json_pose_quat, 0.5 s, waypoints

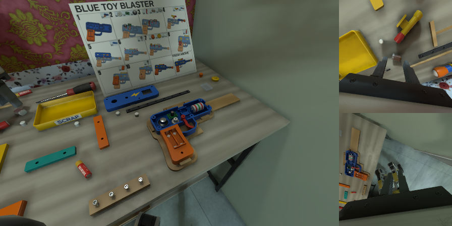R 322 -269 287, 0 0 -100, -26 -97 0, 15. L 331 565 54, 0 0 -100, -4 100 0, 44. Base. Head 12 45. Camera 120 17 328, 69 15 -71, 21 -98 0
{"right": {"position": [0.322, -0.269, 0.287], "rotation": [0.000, 0.991, -0.132, 0.000], "gripper": 0.015}, "left": {"position": [0.331, 0.565, 0.054], "rotation": [0.001, 0.018, -1.000, 0.000], "gripper": 0.044}, "base": [0.000, 0.000, 0.000], "head": [0.211, 0.785]}

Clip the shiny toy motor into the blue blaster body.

{"left": {"position": [0.334, 0.568, 0.023], "rotation": [0.002, -0.012, -1.000, 0.000]}}
